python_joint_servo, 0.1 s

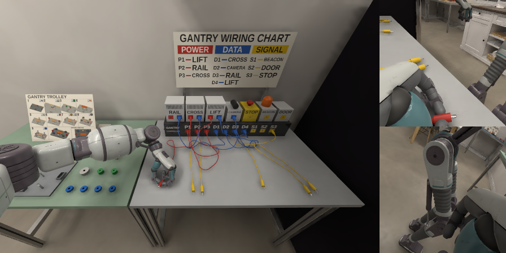R joints 77 138 -121 134 121 -48 -131, -24 -471 12, -4 0 -100, 2 100 0, 12, tips 24 36 133, 26 81 136, 8 54 93. L joints 93 41 -93 88 125 -83 -55, 542 133 -2, -57 17 -80, 28 96 0, 0, tips 26 -42 132, 29 -69 134, 9 -53 89. Torso joints 478. Base. Head 0 37. Camera 204 0 605, 80 0 -60, 0 -100 0
right.servo_j([1.348, 2.404, -2.110, 2.332, 2.119, -0.842, -2.283])
right.gripper.move(0.012)
right.move_thumb(0.024, 0.036, 0.133)
right.move_index(0.026, 0.081, 0.136)
right.move_middle(0.008, 0.054, 0.093)
left.servo_j([1.623, 0.718, -1.624, 1.539, 2.182, -1.456, -0.956])
left.gripper.move(0.000)
left.move_thumb(0.026, -0.042, 0.132)
left.move_index(0.029, -0.069, 0.134)
left.move_middle(0.009, -0.053, 0.089)
torso.move(0.478)
base.move(0.000, 0.000, 0.000)
head.move(0.000, 0.647)

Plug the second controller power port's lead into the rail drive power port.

right.servo_j([1.348, 2.404, -2.109, 2.332, 2.119, -0.842, -2.282])
right.gripper.move(0.011)
right.move_thumb(0.024, 0.035, 0.133)
right.move_index(0.026, 0.080, 0.135)
right.move_middle(0.008, 0.055, 0.093)
left.servo_j([1.622, 0.717, -1.624, 1.538, 2.184, -1.457, -0.958])
left.move_thumb(0.026, -0.059, 0.124)
left.move_index(0.030, -0.054, 0.126)
left.move_middle(0.009, -0.053, 0.085)
head.move(-0.003, 0.647)
